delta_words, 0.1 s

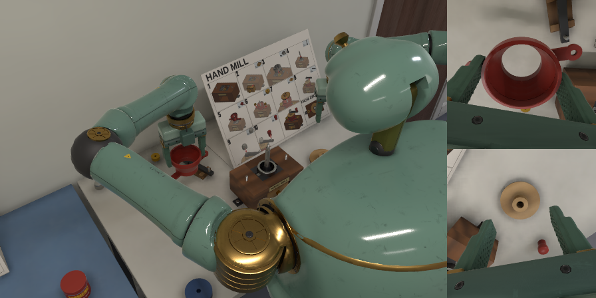R 292 780 949, 0 100 0, 100 0 1, 66. L -119 783 802, 0 100 1, 90 0 43, 84. Base. Camera 1731, -2 69 73, 100 2 0

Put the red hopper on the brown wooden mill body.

R right 0 tipaway 0 L right 45 up 34 away 4 cw 2 close 10 B500500500
